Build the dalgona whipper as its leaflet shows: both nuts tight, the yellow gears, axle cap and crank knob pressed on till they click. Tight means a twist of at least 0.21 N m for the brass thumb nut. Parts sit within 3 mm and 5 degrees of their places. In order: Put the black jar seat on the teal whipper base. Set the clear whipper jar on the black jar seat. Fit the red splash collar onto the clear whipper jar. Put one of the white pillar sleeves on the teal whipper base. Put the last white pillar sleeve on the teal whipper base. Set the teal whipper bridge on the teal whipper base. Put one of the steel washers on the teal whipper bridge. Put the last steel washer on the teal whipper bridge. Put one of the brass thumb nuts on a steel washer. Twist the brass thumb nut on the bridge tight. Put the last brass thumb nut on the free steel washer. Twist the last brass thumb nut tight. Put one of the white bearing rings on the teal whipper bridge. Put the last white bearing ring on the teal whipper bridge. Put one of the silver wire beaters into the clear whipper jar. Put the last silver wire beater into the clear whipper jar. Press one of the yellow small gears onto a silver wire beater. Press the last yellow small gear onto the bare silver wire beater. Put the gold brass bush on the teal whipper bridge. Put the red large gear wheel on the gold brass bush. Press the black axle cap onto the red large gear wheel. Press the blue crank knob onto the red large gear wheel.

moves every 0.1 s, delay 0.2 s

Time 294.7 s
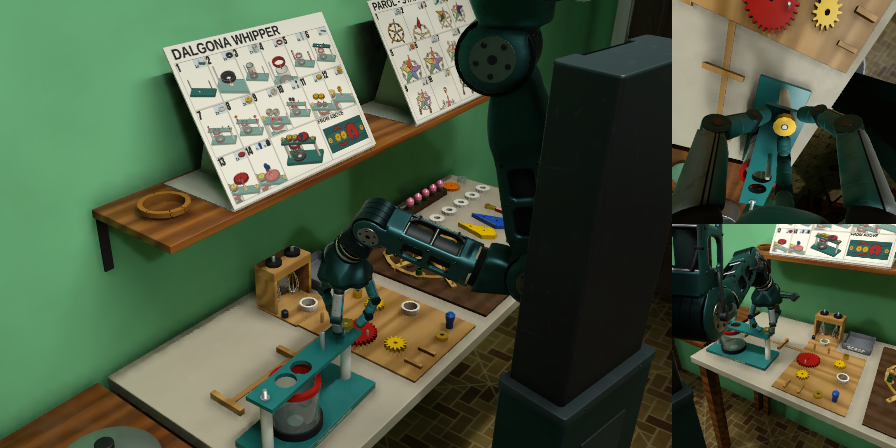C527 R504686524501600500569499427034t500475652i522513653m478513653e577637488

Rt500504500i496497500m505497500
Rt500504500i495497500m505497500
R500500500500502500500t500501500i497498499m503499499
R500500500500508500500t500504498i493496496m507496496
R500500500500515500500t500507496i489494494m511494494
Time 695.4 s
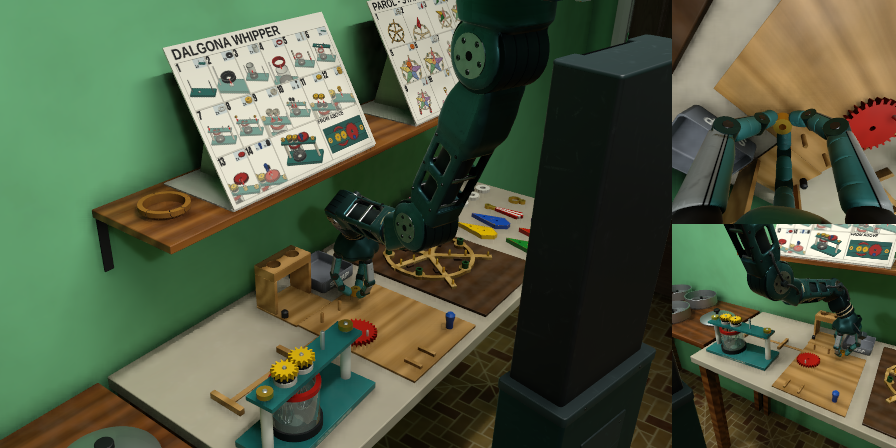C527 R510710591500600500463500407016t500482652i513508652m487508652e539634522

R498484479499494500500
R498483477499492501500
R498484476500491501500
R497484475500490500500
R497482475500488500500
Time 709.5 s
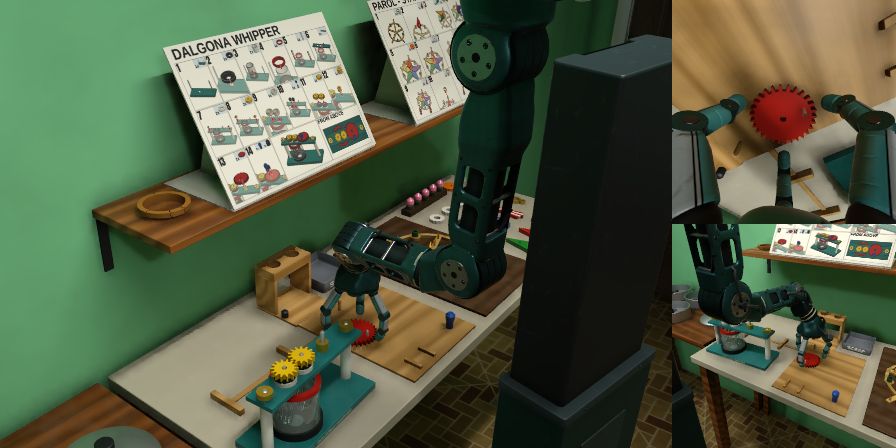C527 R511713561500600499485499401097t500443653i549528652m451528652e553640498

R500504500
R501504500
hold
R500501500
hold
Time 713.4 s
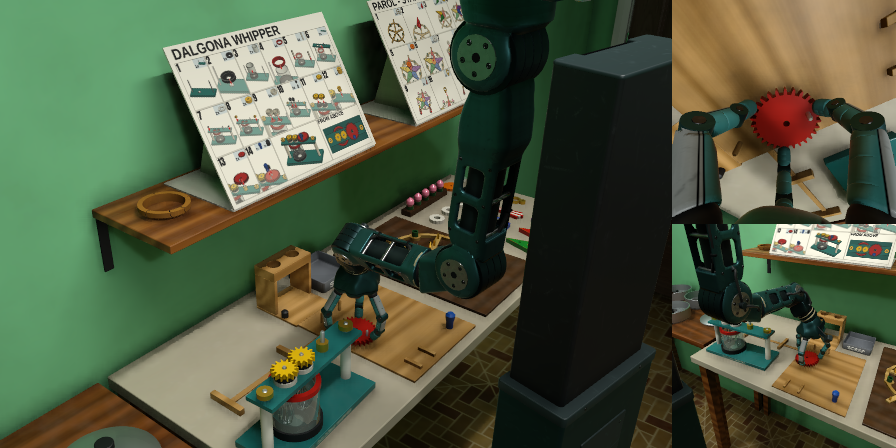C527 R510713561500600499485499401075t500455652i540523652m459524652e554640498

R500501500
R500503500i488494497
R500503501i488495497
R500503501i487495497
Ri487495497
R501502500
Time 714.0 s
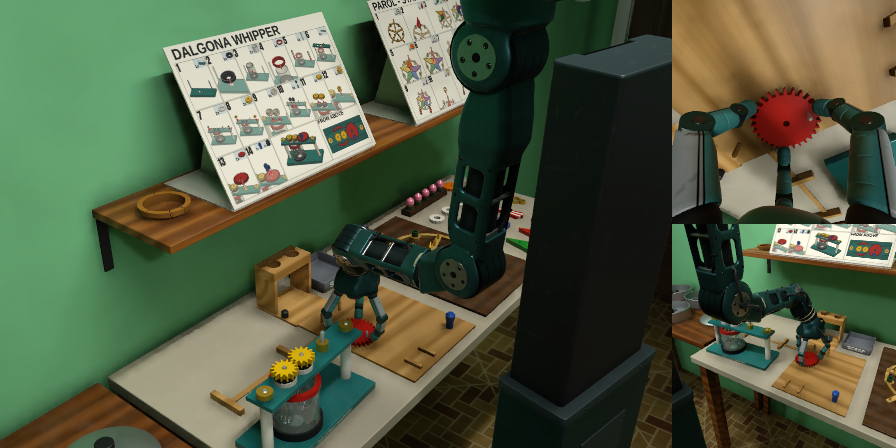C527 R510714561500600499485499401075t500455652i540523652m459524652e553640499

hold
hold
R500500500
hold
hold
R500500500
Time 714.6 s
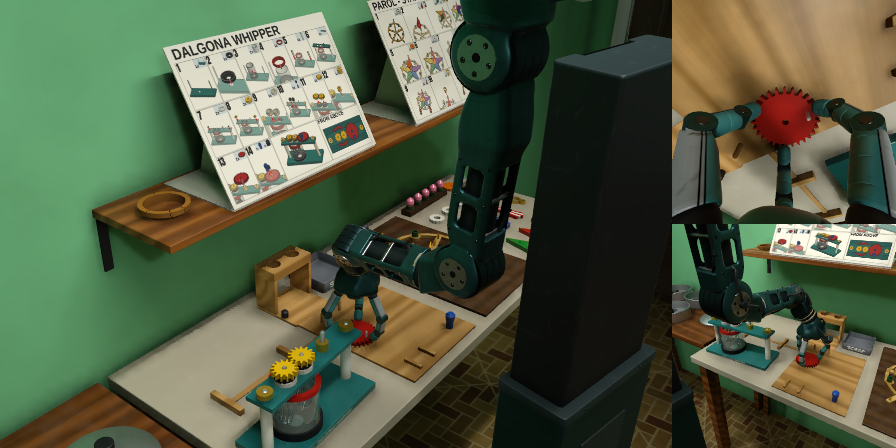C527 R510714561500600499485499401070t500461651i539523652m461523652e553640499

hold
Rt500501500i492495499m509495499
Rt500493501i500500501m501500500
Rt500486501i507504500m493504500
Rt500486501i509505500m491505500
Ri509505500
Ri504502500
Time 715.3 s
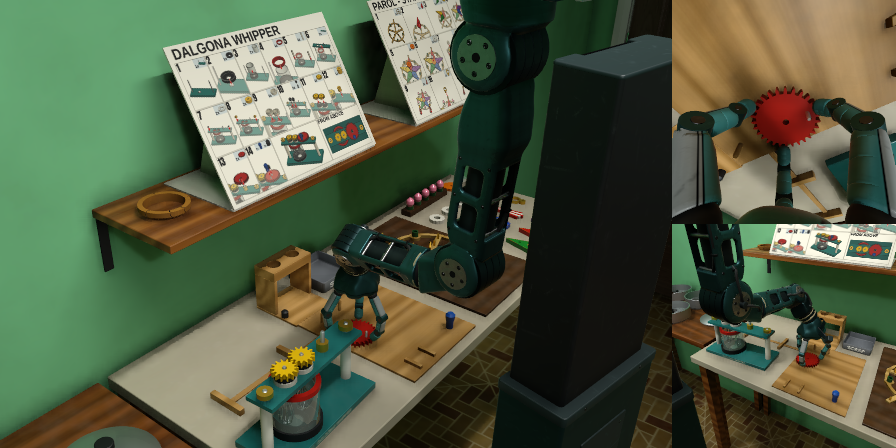C527 R510714561500600499485499401085t500449652i544525652m456525652e553640499

Rm499501500
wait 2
R500501500t500496500i502501500m498501500
R501503500500501500500
R501504500i502501500m498501500
R500503500
R500502500
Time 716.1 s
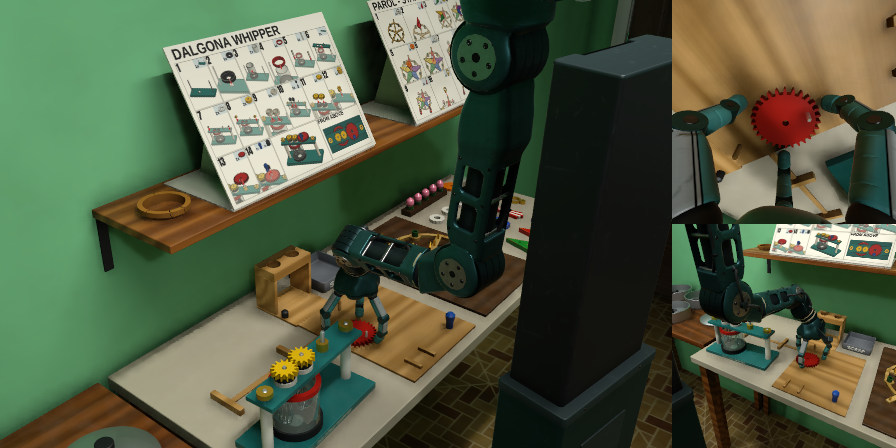C527 R511715561500600499484499401097t500442653i549528652m451528652e553640499

hold
R500501500
R500502500
hold
R500502500
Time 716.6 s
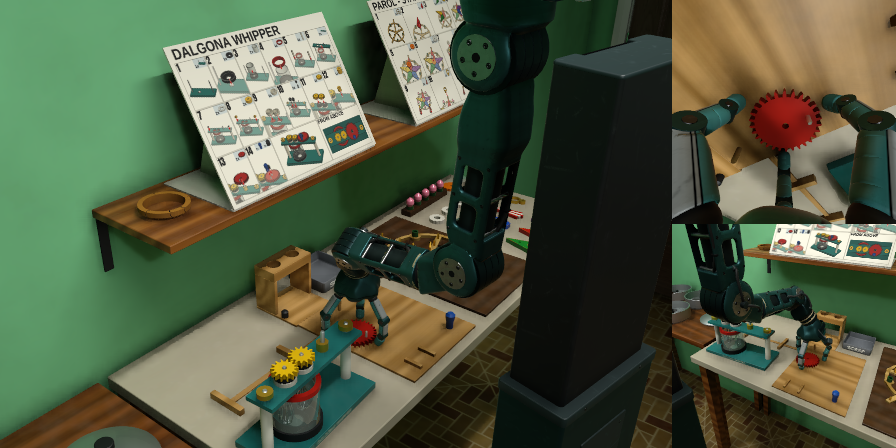C527 R510716561500600499484499401099t500442653i550529652m451529652e553640499

R500500500
hold
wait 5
R499501501t500503500i497498500m503498500
Rt500505500i495497500m505497500
Rt500505500i495497500
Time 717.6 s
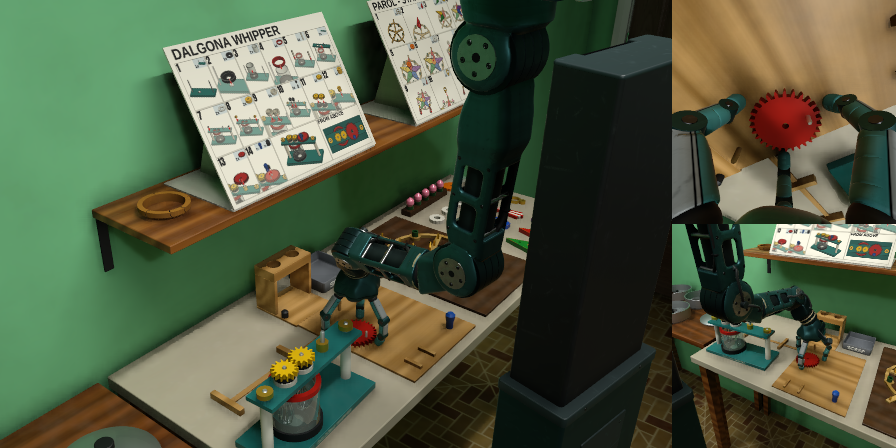C527 R510716561500600499484499401099t500442653i550529652m451529652e553640499

Rt500504500i495497500m505497500
Rt500504500i495497501m505497501
Rt500504500
Rt500505500i499500500m501500500
Rt500505500
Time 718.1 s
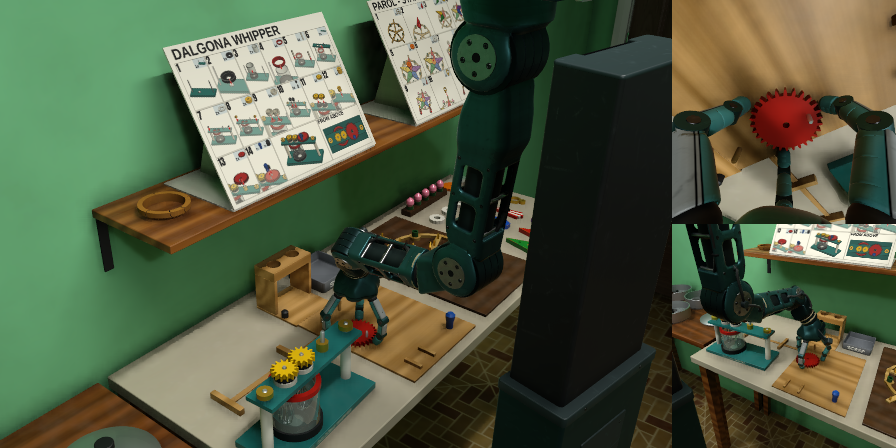C527 R510715562500600499484499401087t500449653i546527652m455526653e552640499

Rt500501500
Rt500502500i495497500m505497500
Rt500505499i491495500m509495499
hold
Rt500506499i491495499m509495499
Rt500505499
Rm508496499
Rm508496499
R500501500i492496500
hold
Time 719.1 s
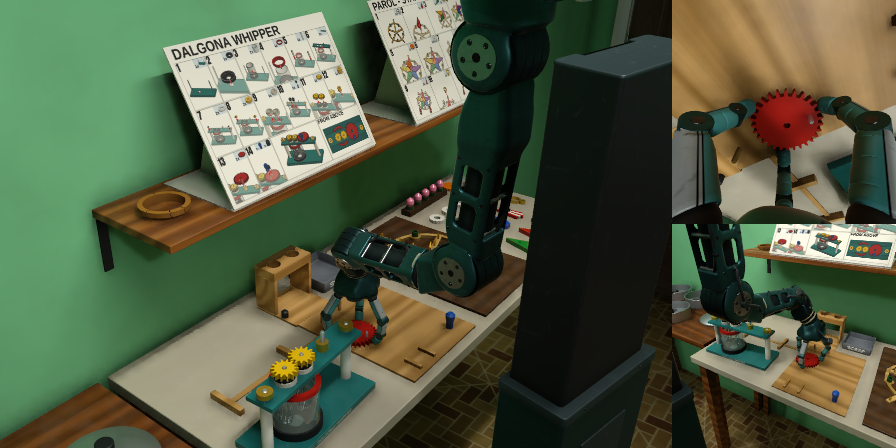C527 R510716562500600499484499401082t500454652i545526652m456525652e552640499

R500500500
R500499501
R500498501
R500497500i492497499m509496499
R500496500i492497499m509496499
R500496500i492497499m509496499
R500496500i493498499m509496499
R500497499i493498499m509496499
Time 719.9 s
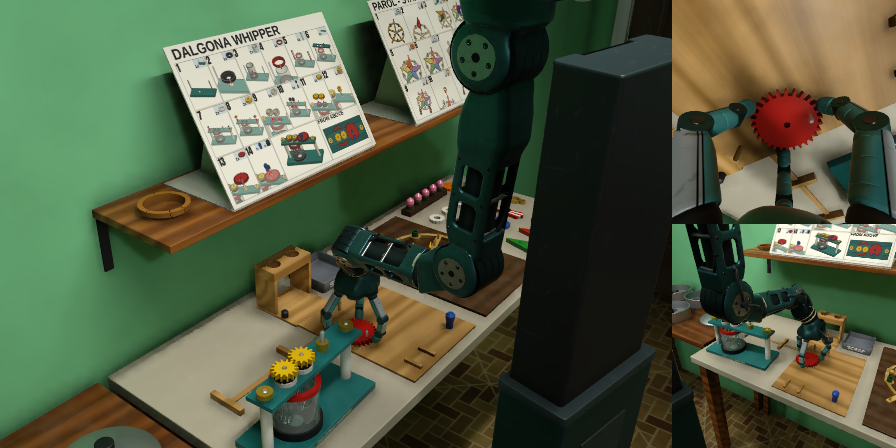C527 R510714562500600499484500401081t500454652i544525652m457525652e553640499

Ri493498499m509496499
Ri493498499m509496499
Ri493498500m509496500
Ri493498500m509496500
Ri493498500m509496499
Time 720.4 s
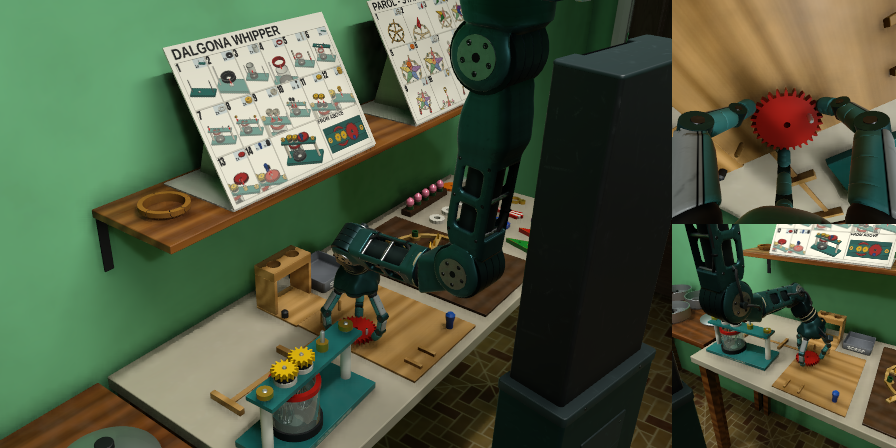C527 R510713562500600499484499401081t500454652i544525652m456525652e553640499

Ri492499500m510496499
R500499500i492499499m509496498
Ri492499499m509496499
Ri492499499m509496499
Ri493499499m509496499
Rt500504500i493499499m509496499
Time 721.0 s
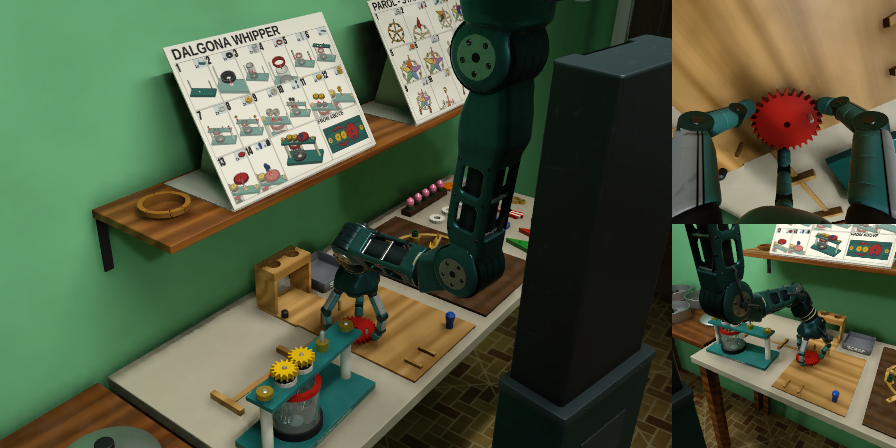C527 R510713562500600499484499401081t500454652i543525652m457525653e553640499

Ri493499499m509496499
Ri493499500m509496499
Ri493499499m509496499
Ri493499499m509496499
Ri492499499m509496499
Ri493499499m509496499
Ri493499499m509496499
Ri493499500m509496499
Ri493500500m509496499
Ri493500500m509496499
Rt500503499i492500499m509496499
Ri492499499m509496499
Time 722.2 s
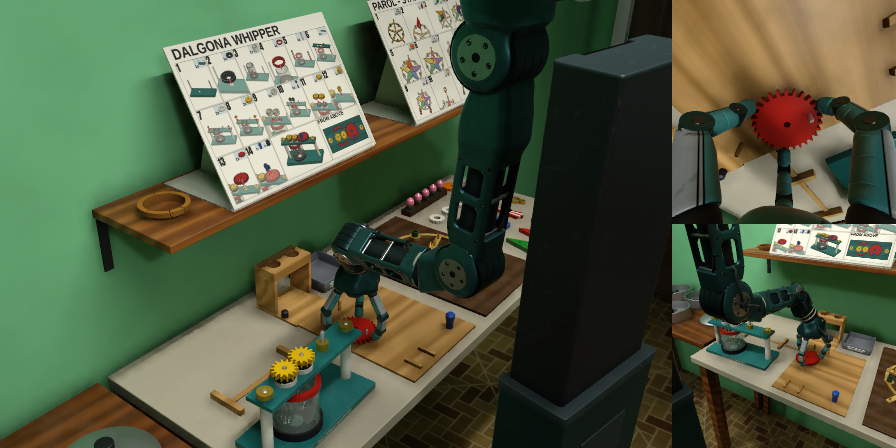C527 R510713562500600499484499401081t500454652i544525652m457525653e553640499

Ri493500499m509496499
Ri493500500m509496499
Ri493500500m509496499
Ri493500500m509496499
Ri493500500m509496499
Ri493500499m509496499
R500498501i493500499m509496499
R500495501i493500499m509496499
R499491500i493500500m509496499
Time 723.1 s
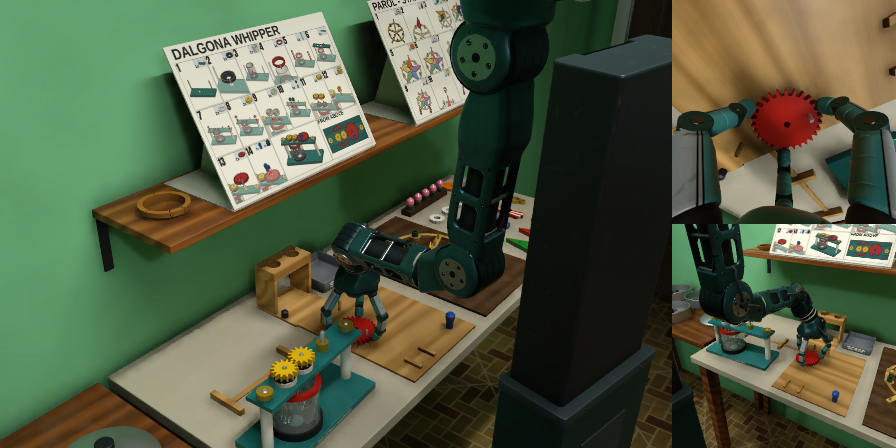C527 R510713562500600499484499401081t500454652i544525652m457525653e553640499

R498489498500500499500i493500500m509496499
R497487497499499499500i493500500m509496499
R495486497i493500499m509496499
R494485496499499499500i493500499m509496499
R494485494499498499500i493500499m509496499
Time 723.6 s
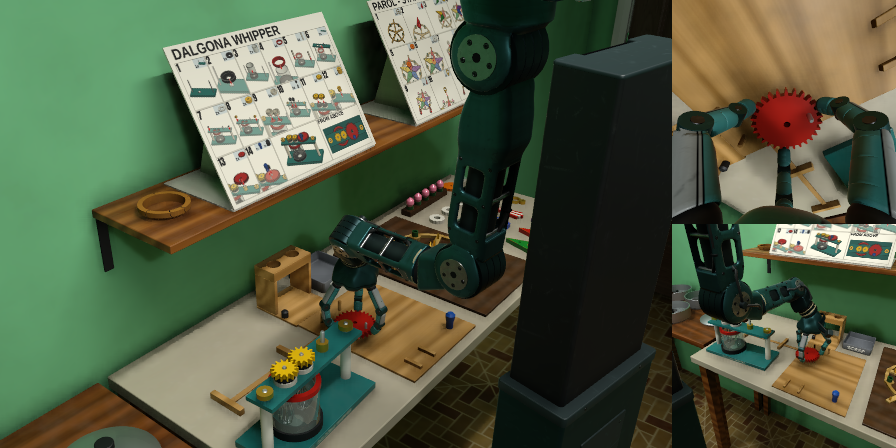C527 R509707561501600499485499401081t500454652i544525653m457525653e553640498

R493484493i493500500m509496499
R493484492499498500500i493500500m509496499
R492483491499497500500i493500500m509496499
R492483491i493500499m509496499
R492484491499498499500i493500499m509496499
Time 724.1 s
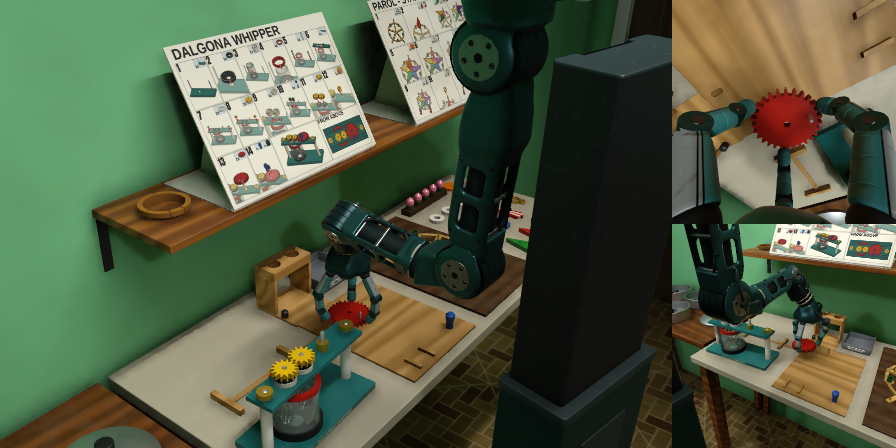C527 R506699557502600498489498401081t500454652i544525653m457525653e553640498

R492484490499497499500i493500499m509496499
R492484489499497500500i493500500m508496499
R493483488499498500500i493500500m508496499
R493484487499498500500i493500500m509496499
R493485487499497500500i493500499m509496499
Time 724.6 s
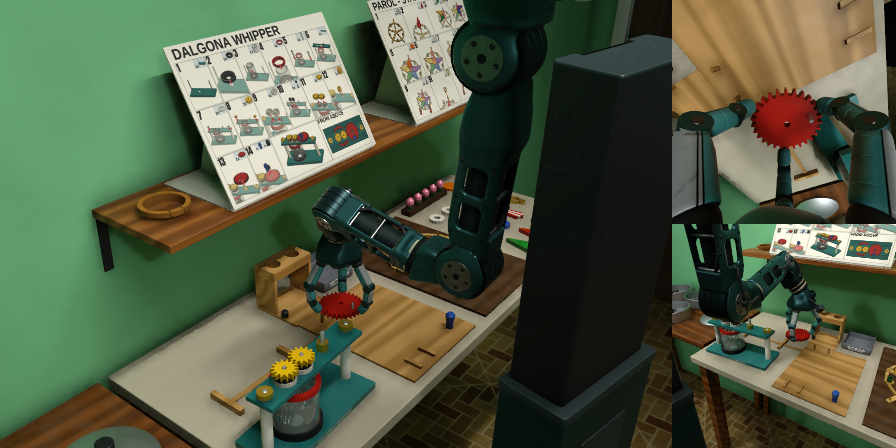C527 R501690552503600497493497400081t500454652i544525652m457525653e553640498

R494486487499497500500i493500499m509496499
R494487486499498500500i493500499m508496499
R494488485499498499500i493500500m508496499
R494488485499497499500i493500500m508496499
R494488485i493500500m509496499
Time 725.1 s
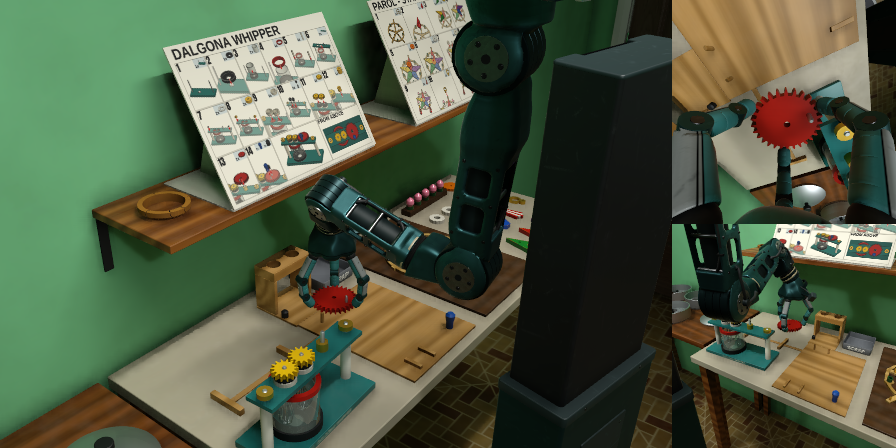C527 R498682544503600496497496400081t500454652i543525652m457525653e552640498

R495489485499498500500i493500499
R496490485499498500500t500506500i493496499m510495499
R497492484499498500500t500507500i494496499m506497499
R497492484499498500500t500507499i494497499m505497499
R501502504500501500500t500502501i498499501m502499501
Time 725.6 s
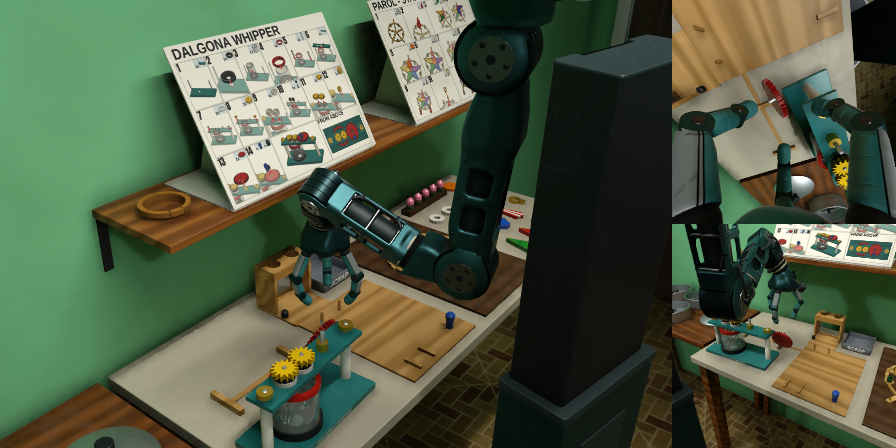C527 R495676536504600495502495400066t500459652i537521652m466520652e552640498

Rt500503501i497498501m502499501
Rt500503501m502499501
Rt500505500i496498500m504498500
Rt500505500i496498500m504498500
Rt500505500i496498500m504498500
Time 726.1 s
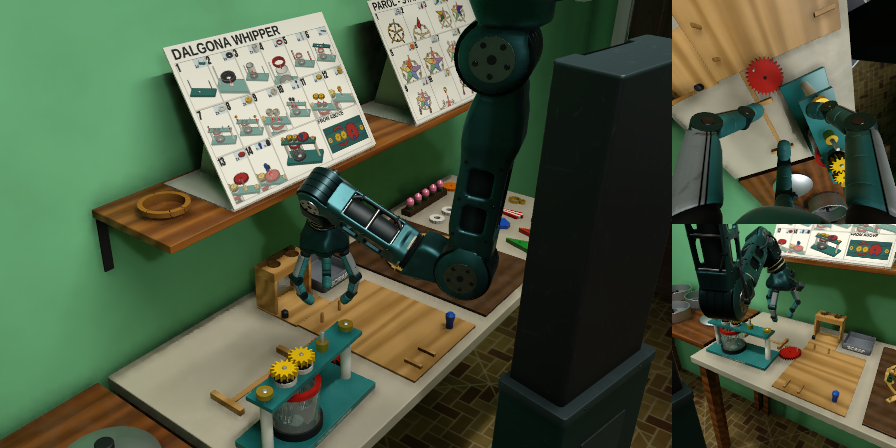C527 R496676536504600495501495400054t500465652i532518652m470517652e552640498

R500500500t500505500i496498500m504498500
Rt500505500i496498500m504498500
Rt500505500i496498500m504498500
Rt500505500i496498500m504498500
Rt500505500i496498500m504498500
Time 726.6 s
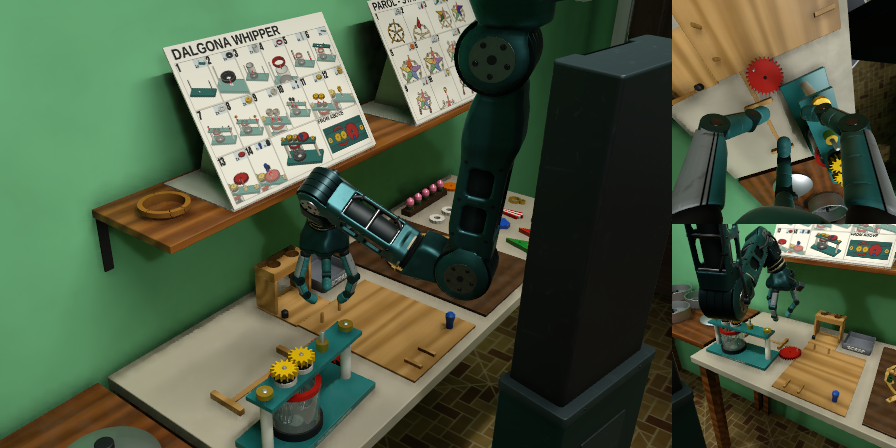C527 R495676536504600495501495400040t500474652i526515652m476514652e552640498

Rt500505500i496498500m504498500
Rt500505500i496498500m504498500
Rt500505500i496498500m504498500
Rt500505500i496498500m504498500
Rt500505500i496498500m504498500
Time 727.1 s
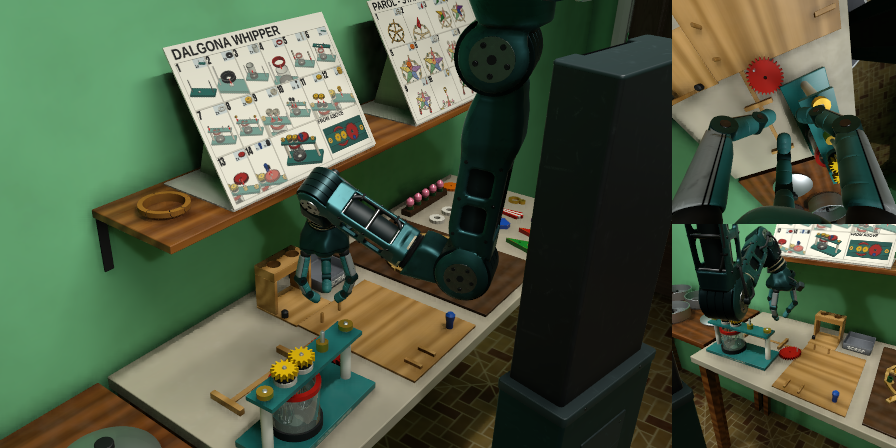C527 R495676536504600495501495400026t500482652i520512652m481511652e552640498

Rt500505500i496498500m504498500
Rt500505500i496498500m504498500
Rt500505500i496498500m504498500
Rt500505500i496498500m504498500
Rt500505500i496498500m504498500
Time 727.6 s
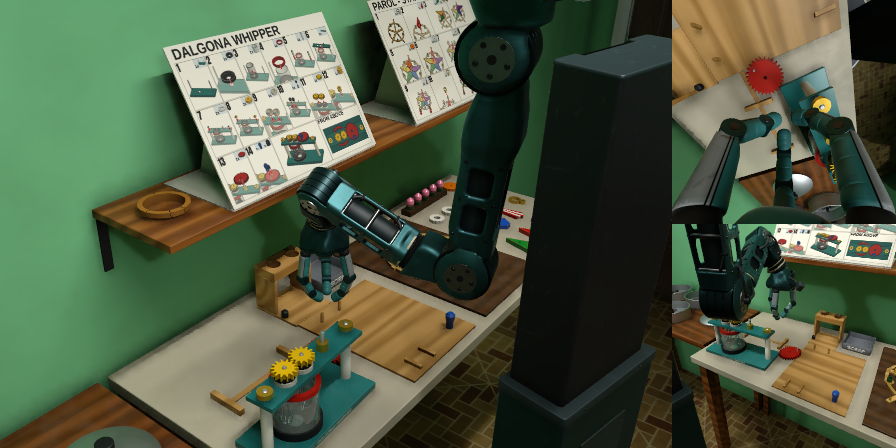C527 R495676536504600495501495400012t500489652i515509652m487508652e552640498

Rt500504500i496498500m504498500
R500501500500499500500t500493500i499500500m498501500
R502504502501496500500t500488500i504502500m495503500
R504508503501493500500
R504511505502492500500t500495500
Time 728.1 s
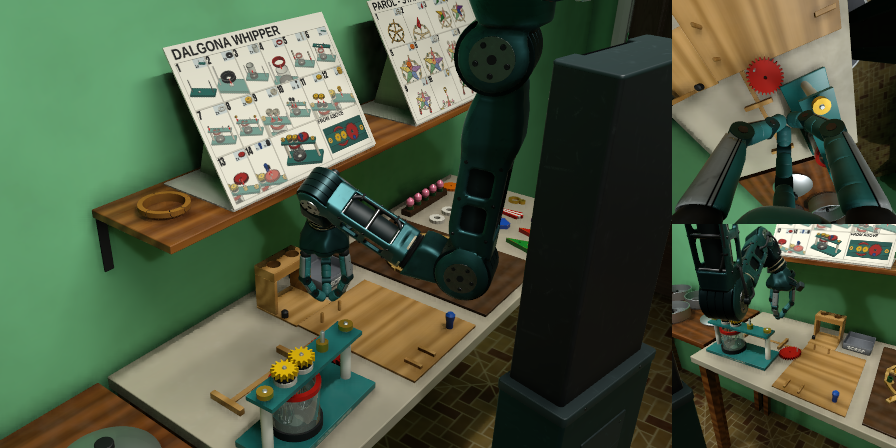C527 R495677536504600495503495400006t500490653i511506652m490506653e553640498

R502512507502492500500
R501513508502491500500
R501514509502490500500
R501515510502491500500
R500517510502491500500
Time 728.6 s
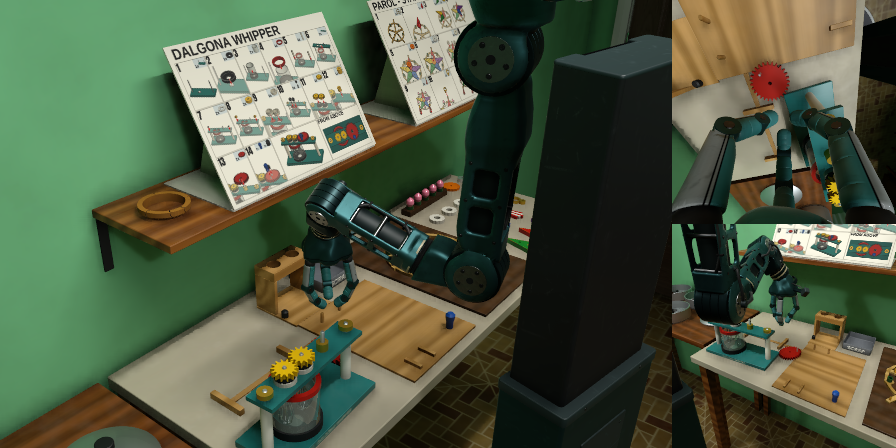C527 R497683539505600499519498402018t500483653i515509653m485508653e557640496

R500518509502491500500
R500518509502491500500
R500519509502491500500
R500519510502492500500
R500519511502492501500
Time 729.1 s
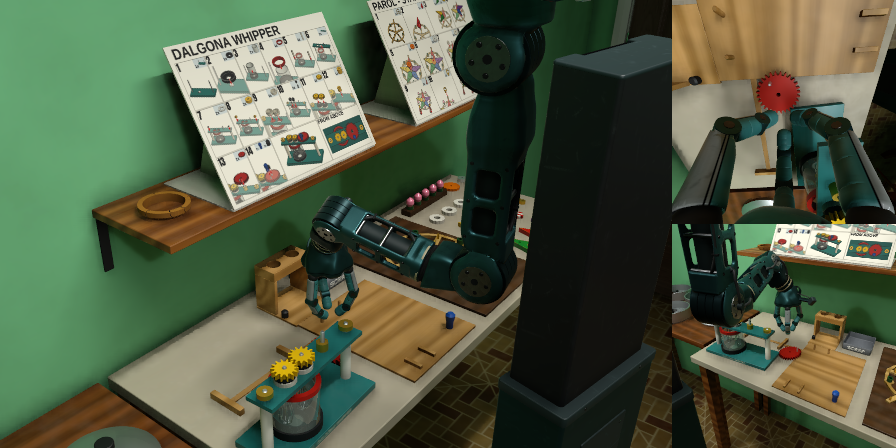C527 R497693545505600503535501406018t500483653i515509653m485508653e558640495

R500519512502493501500
R501518510502494500500
R501517509501495500500
R502516508501495500500
R502514506501496500500
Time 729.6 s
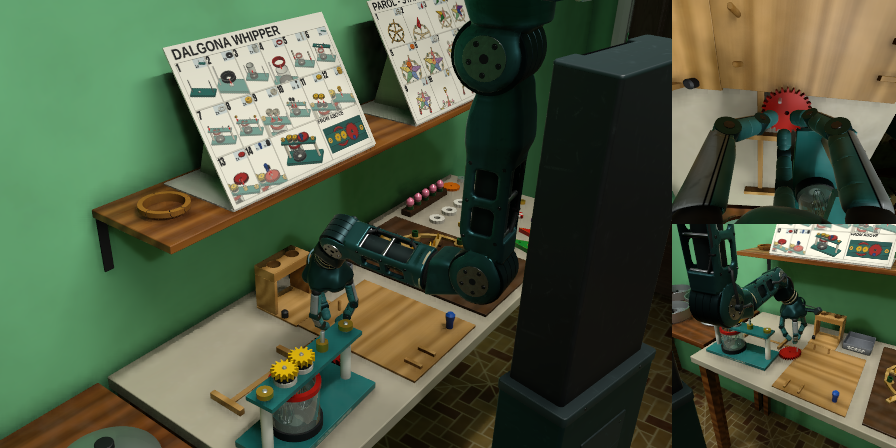C527 R497703551505600507547504412018t500483653i515509653m485508653e558640495

R501508502
hold
hold
R501500500
R500501500
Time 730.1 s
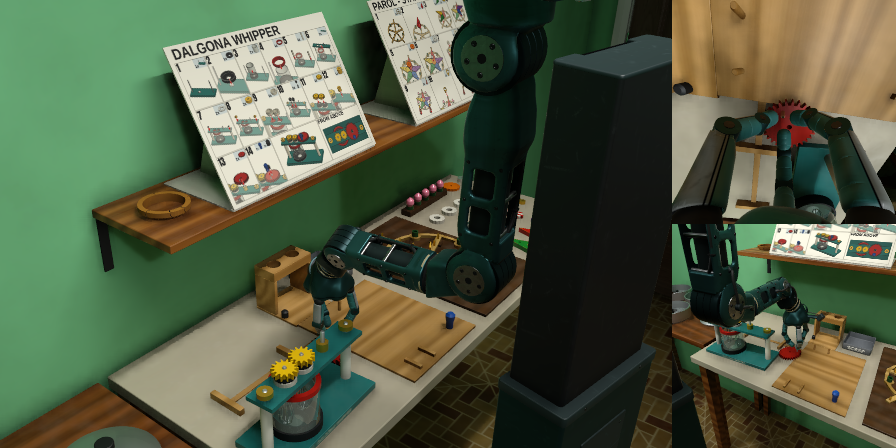C527 R497708553504600508551504414018t500483653i515509653m485508653e557640495

R500503500
R499504500
R499505501
R499505501
R499506501
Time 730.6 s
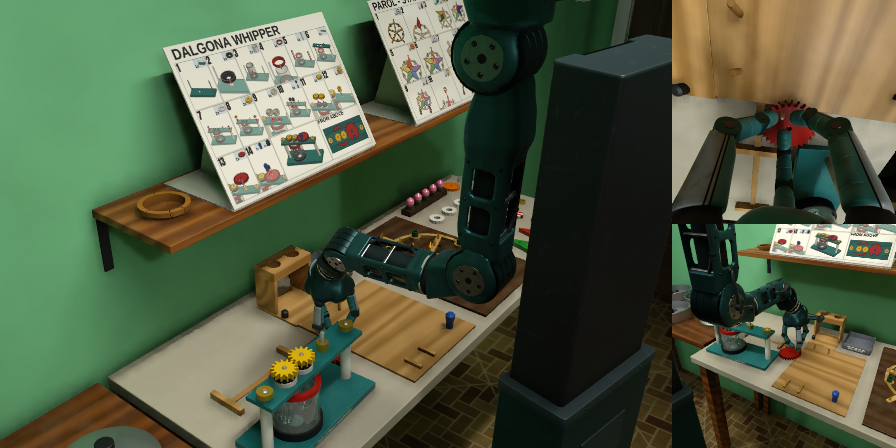C527 R497709553504600508551504414018t500483653i515509653m485508653e557640495

R499506501
R499504500
hold
R500500500
R500500501
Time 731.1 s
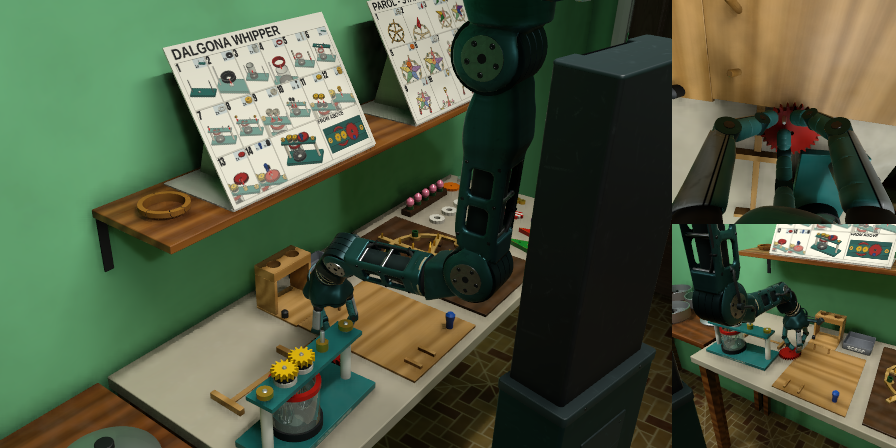C527 R497712553504600508551504414018t500483653i515509653m485508653e556640496

R500501501
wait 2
R500501500
hold
R501501500
hold
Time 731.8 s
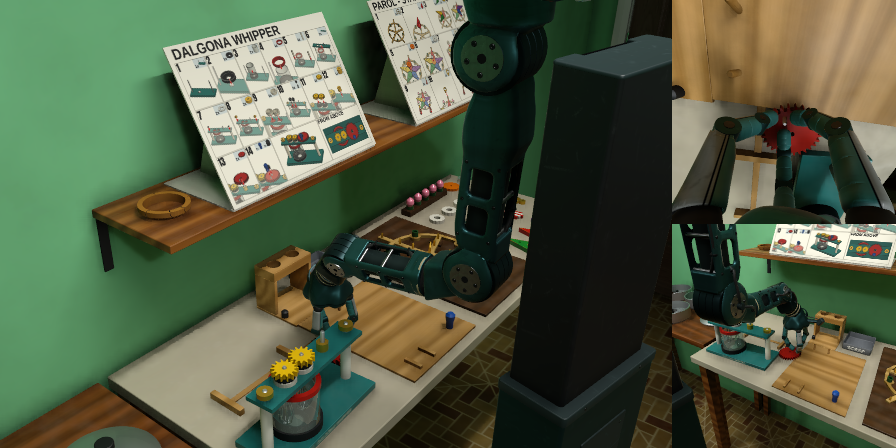C527 R497712553504600508551504414018t500483653i515509653m485508653e556640496

R500501500
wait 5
R500501500
hold
R500500500
hold
hold
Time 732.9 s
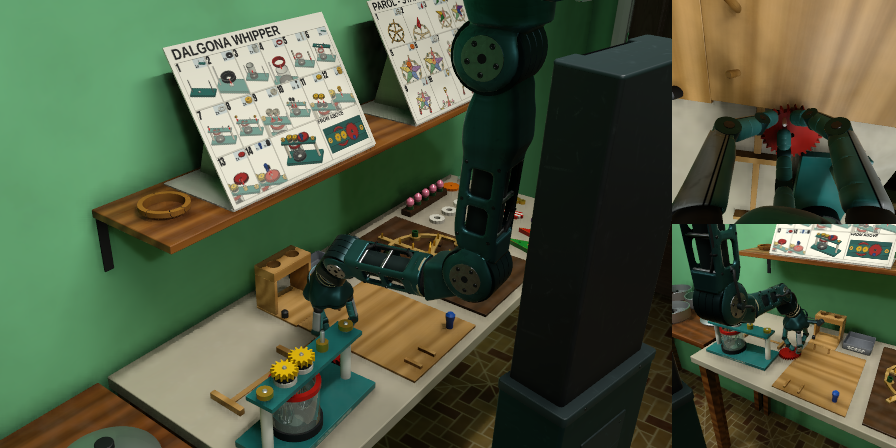C527 R497713553504600508551504414018t500483653i515509653m485508653e556640496

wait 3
Rt500501500i499500500m501500500
Rt500505500i496497500m505497500
R501501500t500505500
Rt500503500i495497500m505497500
Rt500498500i495497500m505497500
Ri495497500m504497500
Rt500498500i497498500m505497500
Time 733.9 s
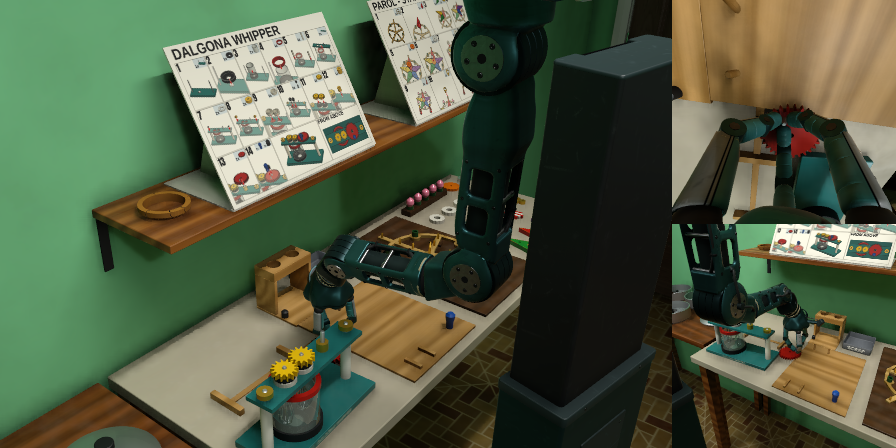C527 R497713553504600508551504414006t500487653i510506653m492505653e556640496

Rt500505498i495497497m504497497
Rt500512495i488493492m512493492
Rt500516492i481489486m518490486
Rt500515492i481489486m518490486
Rm517490487
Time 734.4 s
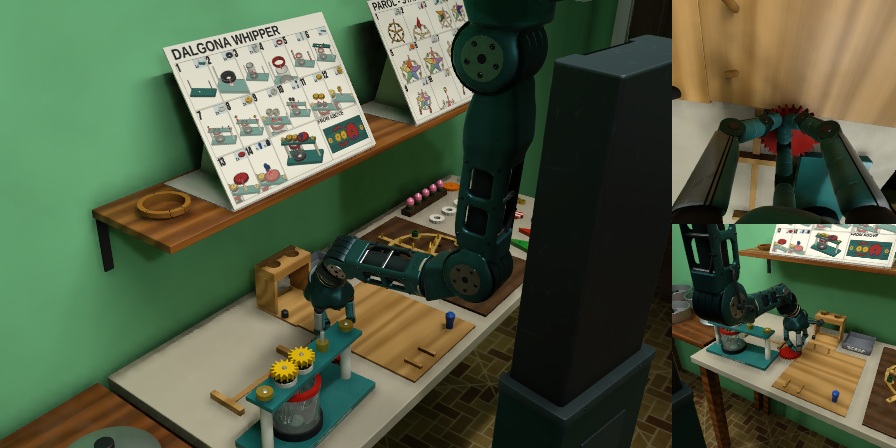C527 R497713553505600508551504414000t500489652i507504652m495503651e556640496

Ri482490487
Rt500515492m516491488
R500498500
R500497501
R501496501
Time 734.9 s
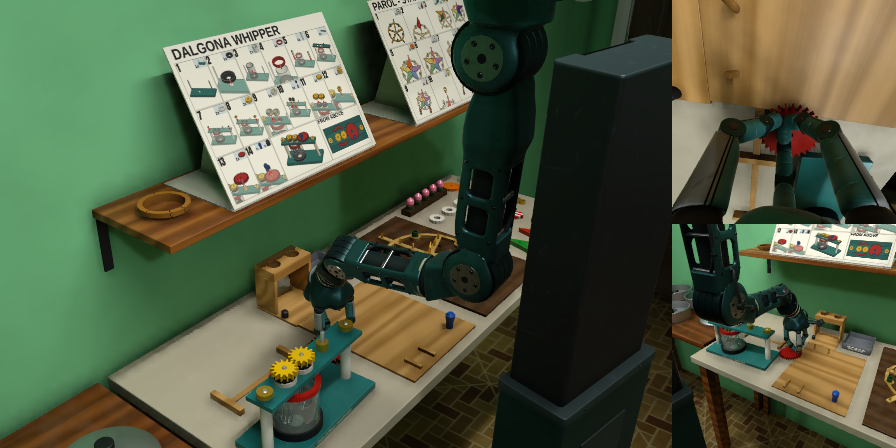C527 R497713553504600508551504414000t500489652i506504652m495503651e556640496

R500494500
R500493500
R499493501
R499493501
R499493501
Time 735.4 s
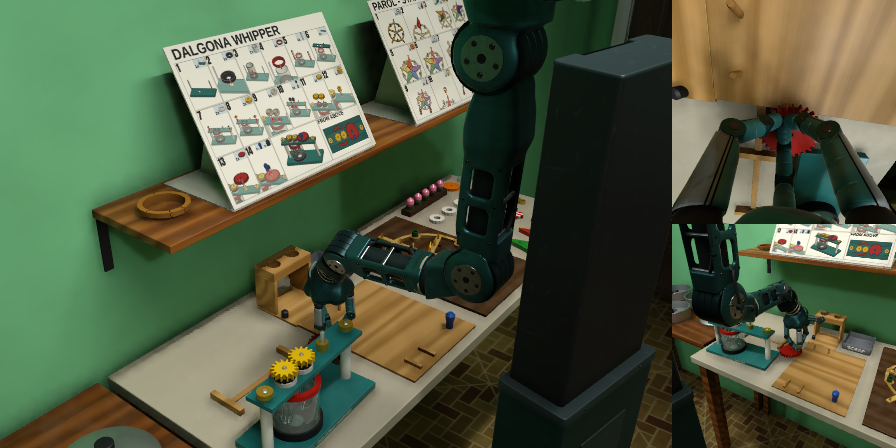C527 R497710554504600508551504414000t500489652i506504652m495503651e556640496

R500496500
hold
hold
R501499500500503501500
R502499501500507502500
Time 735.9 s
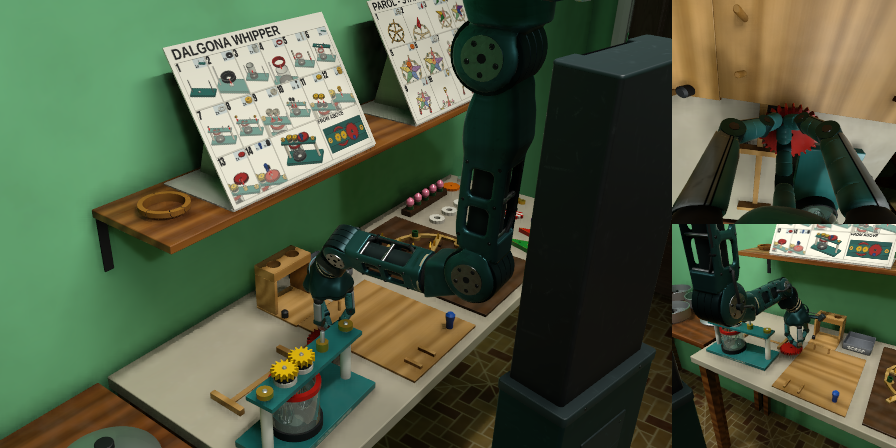C527 R497708554504600508551504414000t500489652i506504652m496503651e556640496

R503499501499509502500
R504499502499510501500
R505499502499511501500t500516491m515491489
R505499502499512501500
R505499502500513501500
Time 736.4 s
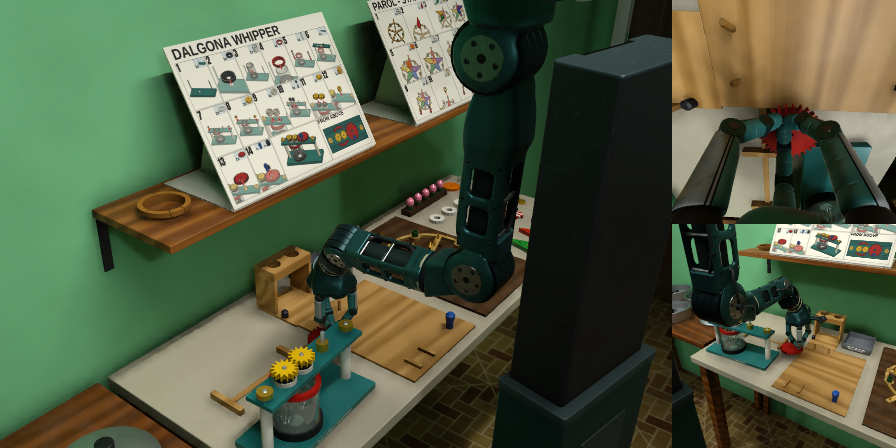C527 R499708554503600506536504407000t500489652i506504652m495503651e556640496

R506499503500514501500
R507499503499515501500
R507500503499515502500
R507500502499515501500
R508500502499516501500
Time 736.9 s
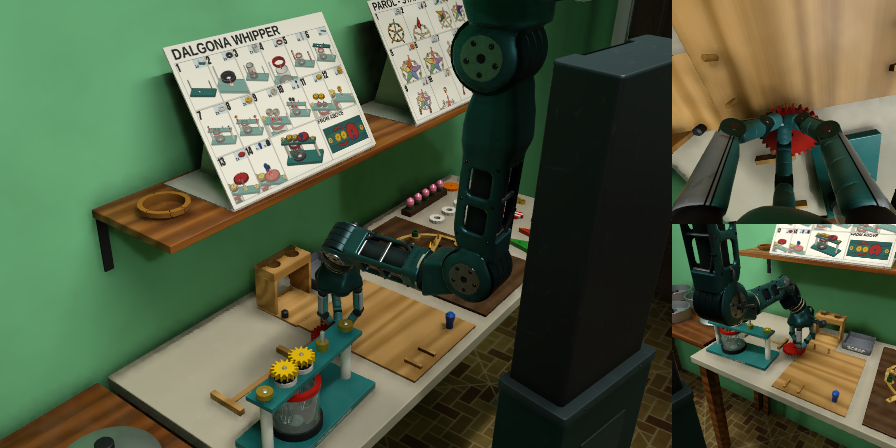C527 R502707556501600504510504401000t500489651i506504652m495503651e556640496

R507499503499517501500
R507500503499517501500
R507501503500517500500
R507501503500517500500
R507500503500517500500
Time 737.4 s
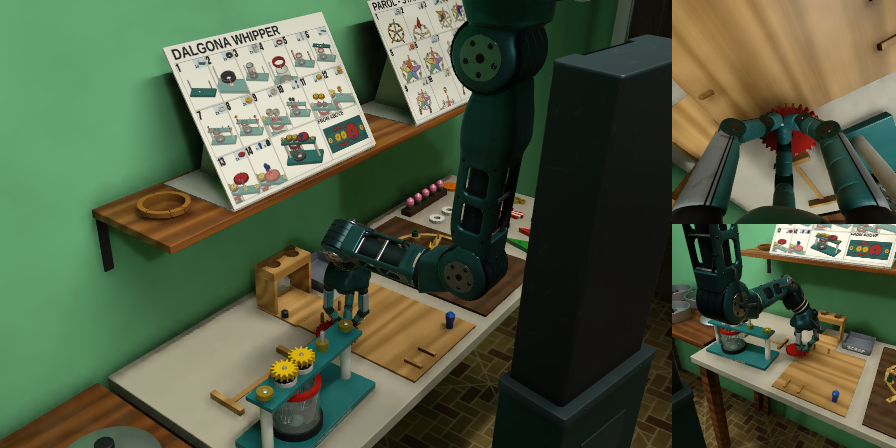C527 R506708557500600502478502402000t500489651i506504652m495503651e554640498

R507500503500518500500
R507500503500518500500
R506500502500518500500
R506500502499517499500i482491488m515492490
R506500502499517499500
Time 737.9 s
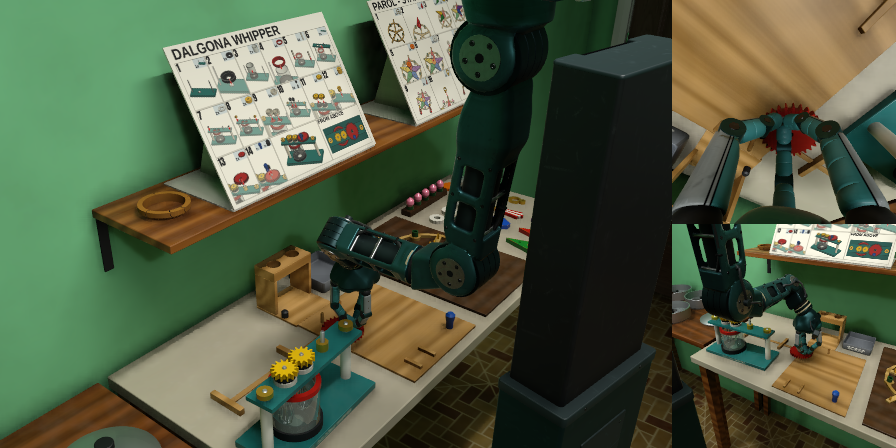C527 R510708559500600503447502415000t500489651i506504652m495503651e551639500

R505501502500517500500
R505502502500517500500
R504503502500517500500
R503503502500516500500
R503503501500516500500
